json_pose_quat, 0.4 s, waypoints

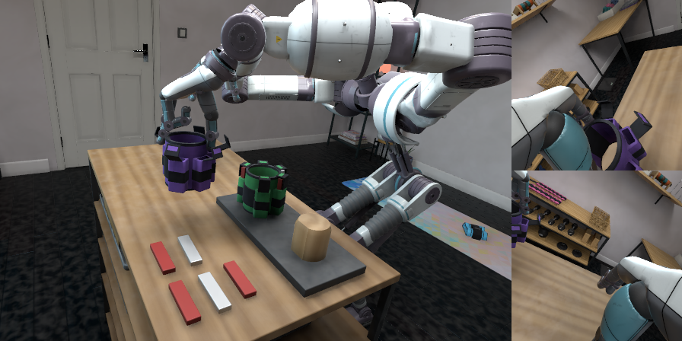R 732 19 259, 0 0 -100, 100 0 0, 119, tips 21 -13 152, 30 130 154, 6 130 155. L 872 353 228, 0 0 -100, -89 45 0, 61, tips 22 -3 154, 21 -114 157, 9 -55 79. Camera 980 1054 463, -34 -86 -39, -94 33 10
{"right": {"position": [0.732, 0.019, 0.259], "rotation": [0.000, 0.707, 0.707, 0.000], "gripper": 0.119, "thumb": [0.021, -0.013, 0.152], "index": [0.030, 0.130, 0.154], "middle": [0.006, 0.130, 0.155]}, "left": {"position": [0.872, 0.353, 0.228], "rotation": [0.001, 0.525, -0.851, -0.001], "gripper": 0.061, "thumb": [0.022, -0.003, 0.154], "index": [0.021, -0.114, 0.157], "middle": [0.009, -0.055, 0.079]}}

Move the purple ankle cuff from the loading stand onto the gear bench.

{"left": {"position": [0.908, 0.242, 0.157], "rotation": [0.002, 0.501, -0.866, 0.000], "gripper": 0.046, "thumb": [0.023, -0.027, 0.153], "index": [0.021, -0.103, 0.158], "middle": [0.009, -0.055, 0.078]}}
